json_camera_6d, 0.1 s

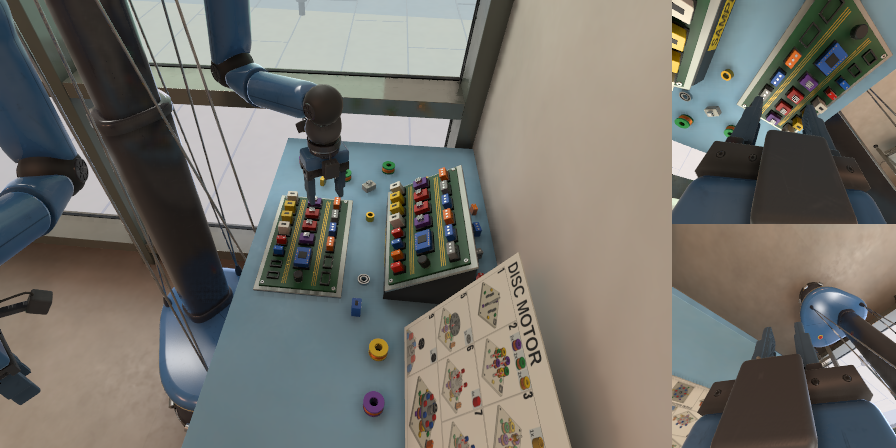R -450 227 580, 0 70 71, -71 -50 49, 30. L -25 -69 928, 0 70 72, -93 27 -26, 58. Base. Camera 761, 0 -70 -72
{"right": {"position": [-0.450, 0.227, 0.580], "rotation": [-0.700, 0.511, -0.498, -0.714, -0.498, 0.492], "gripper": 0.030}, "left": {"position": [-0.025, -0.069, 0.928], "rotation": [0.377, 0.666, -0.644, -0.926, 0.269, -0.263], "gripper": 0.058}, "base": [0.000, 0.000, 0.000]}

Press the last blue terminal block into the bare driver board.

{"right": {"position": [-0.450, 0.227, 0.580], "rotation": [-0.701, 0.510, -0.499, -0.713, -0.500, 0.491], "gripper": 0.030}, "left": {"position": [0.004, -0.078, 0.921], "rotation": [0.509, 0.624, -0.592, -0.860, 0.367, -0.353], "gripper": 0.058}, "base": [0.000, 0.000, 0.000]}
